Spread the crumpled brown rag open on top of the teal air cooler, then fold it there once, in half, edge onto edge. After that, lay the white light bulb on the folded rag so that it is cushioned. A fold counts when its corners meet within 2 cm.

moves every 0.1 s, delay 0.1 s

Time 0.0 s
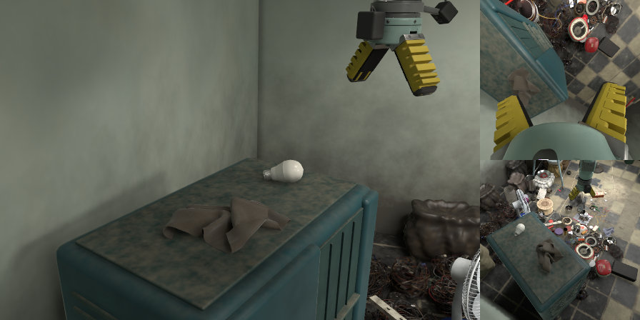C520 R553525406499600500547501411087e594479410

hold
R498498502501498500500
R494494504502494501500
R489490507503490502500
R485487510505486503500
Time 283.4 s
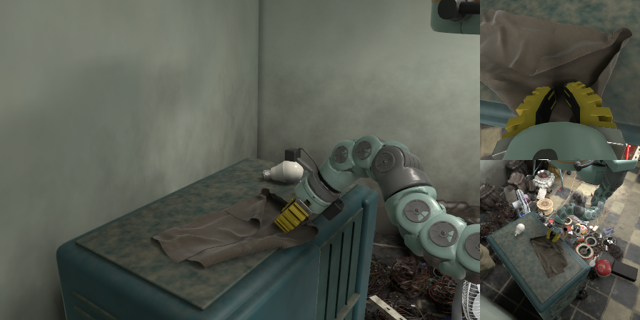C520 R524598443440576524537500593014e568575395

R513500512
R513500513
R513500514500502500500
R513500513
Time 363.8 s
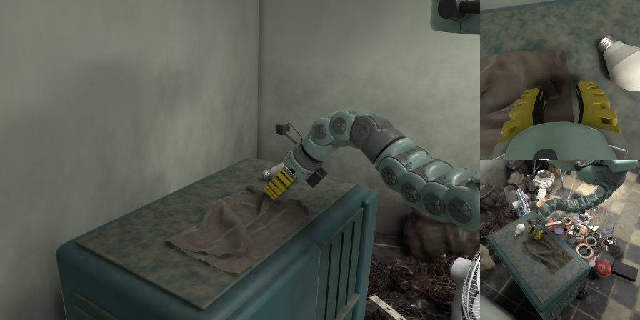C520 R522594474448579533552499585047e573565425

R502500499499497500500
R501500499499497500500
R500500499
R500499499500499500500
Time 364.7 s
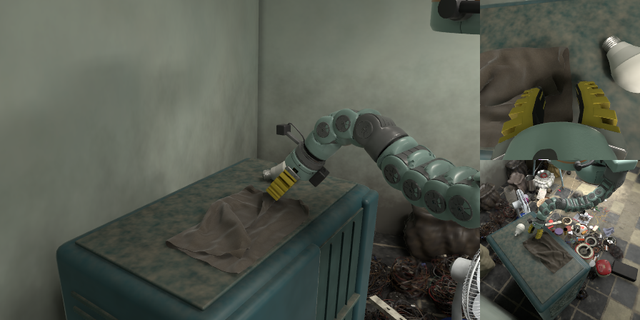C520 R522594474446579529547500588047e575565427

R504481492501502501511
R505474491502501500500
R504474489504497498512
R503478490511488494500
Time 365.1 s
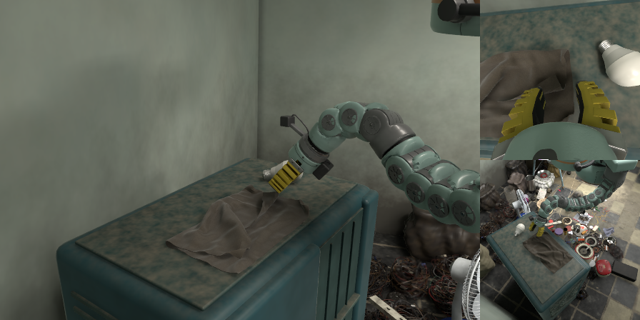C520 R524585470446578532548498587051e577563425

R502485490518478489500
R500490491523471486500
R499492491525467484500
R498494491526465483500
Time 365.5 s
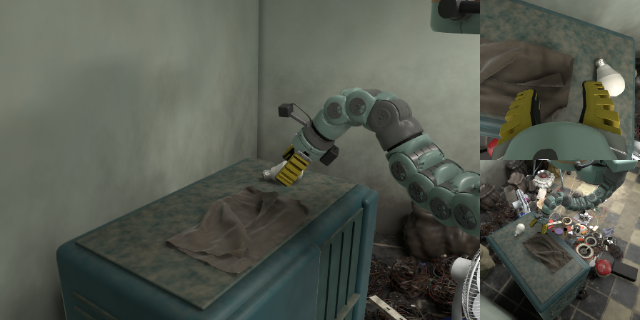C520 R525579467447577536521471593060e577563424

R498494492526465483500
R499495493526465482500
R500497495526465481500
R501500496525466480500
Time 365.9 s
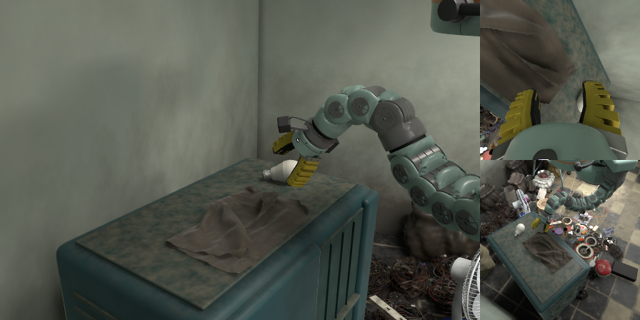C520 R525577463448576539464440571060e577562422

R503502498524467478500
R502502498524466478500
R502502498525466478500
R502502498525467478500
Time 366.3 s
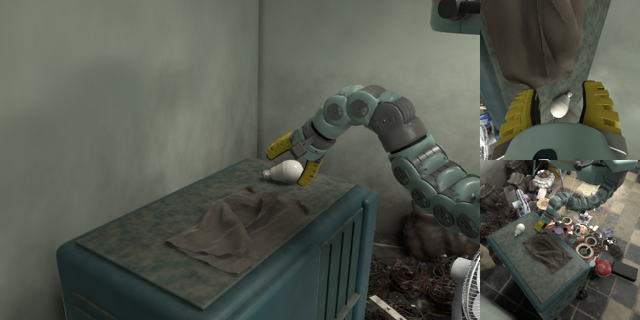C520 R525577462452577542421441517060e577562420

R502502498524467478500
R502501498523467479500
R502501499522470480500
R501501498518476484500
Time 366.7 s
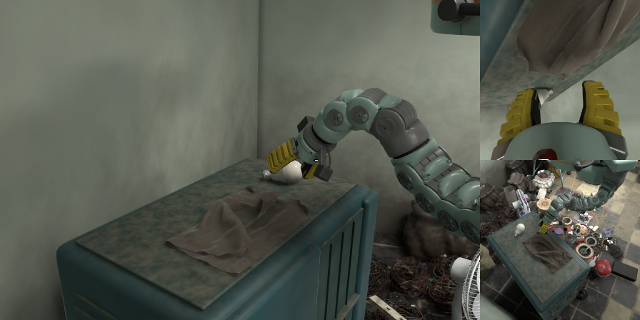C520 R526578461455576547413474458060e578563419

R501500499513483489500
R501500500507491494500
hold
hold
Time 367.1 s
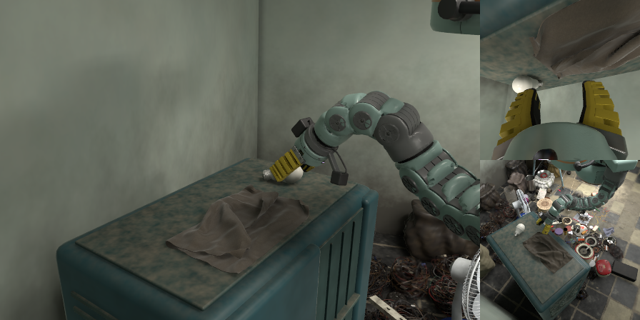C520 R527578461455574550425500433060e579564418

hold
R500500500504493494500
R499499501509486487500
R499498502515479479500
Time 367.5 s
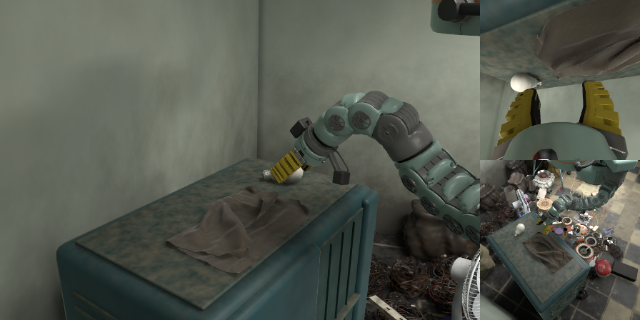C520 R527578461457575550433511426060e578563417

R499497503519473474500
R499497503520469471500
R499497504521468470500
R499496503522468470500
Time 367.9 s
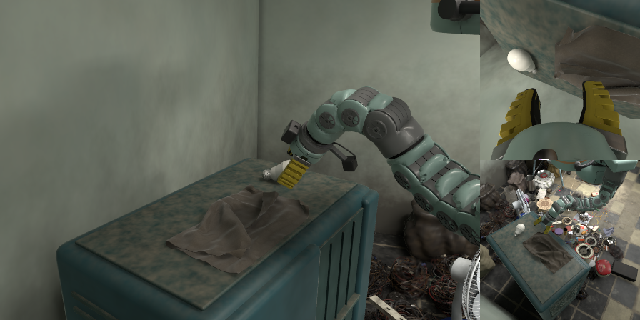C520 R526577462464576555475549416060e575560415

R499497503521469469500
R497499503519469467500
R495500503517470466500
R494500503516471465500
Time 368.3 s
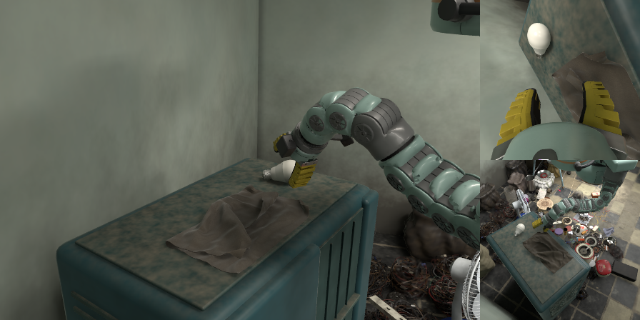C520 R525576463472574562540567438060e570559412

R493502504515472463500
R492503504514472462500
R492505504512473463500
R492513508509477465500
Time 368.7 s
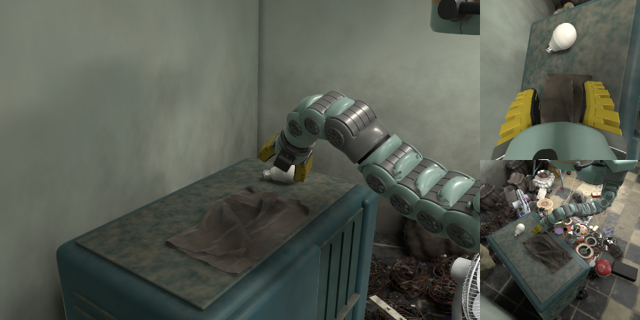C520 R522578465485572568590539478060e559558405

R492520511506481468500
R491522509504484473500
R493520508503488478500
R495513506502492486500
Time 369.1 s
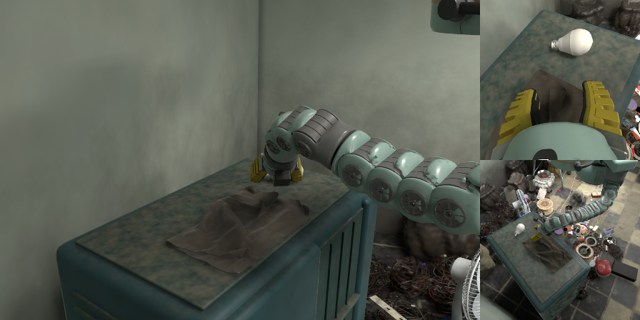C520 R518587470499570571599492508060e546554402

hold
hold
hold
R499506504500500499500
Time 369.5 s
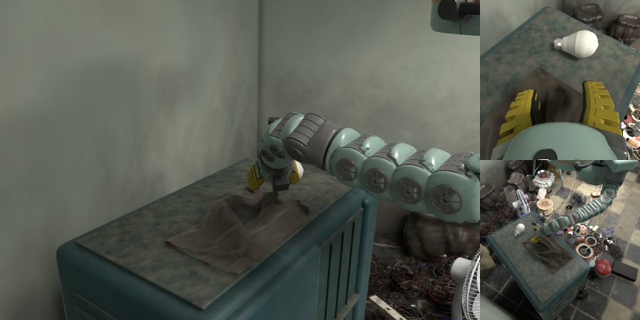C520 R518588470500570572599487512060e546553402

R499511508501499498500
R499513510501499498500
R498513509500500498497
R498511508500500498500
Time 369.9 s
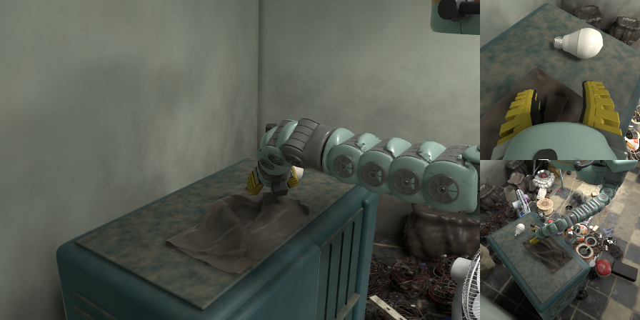C520 R518593474502569572598484512060e545553405

R499508506500499499492
R502505503
R504499500500500500491
R504497498
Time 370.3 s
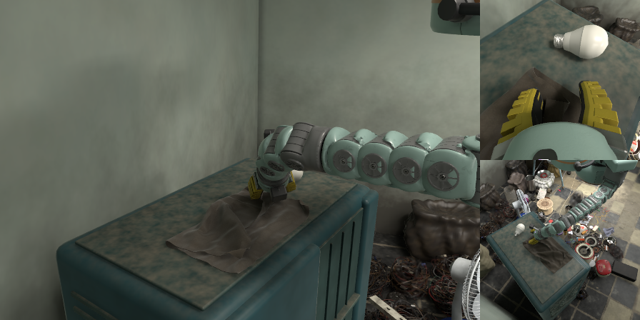C520 R518595476503568573598482512050e545553409

R504497497500499500490
R505496497
R505495497501500500489e501501492
R504496497e502502493
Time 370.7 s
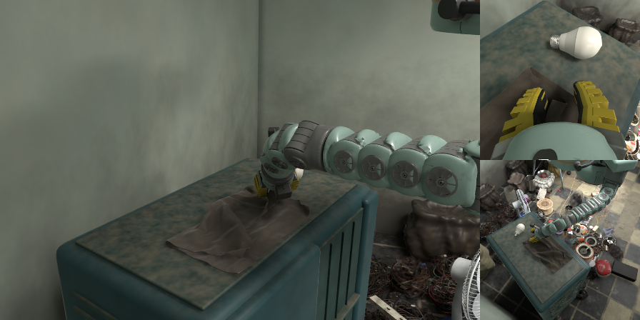C520 R520594474502568573598483513037e546552405

R504496497e502499494
R502497498e500499497
R501499499
hold
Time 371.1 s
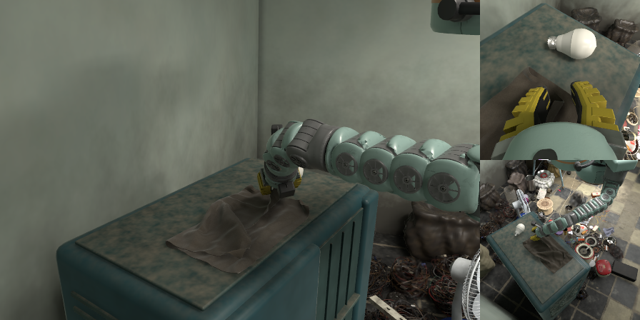C520 R521593473503568573598483513034e546552404

hold
hold
hold
hold
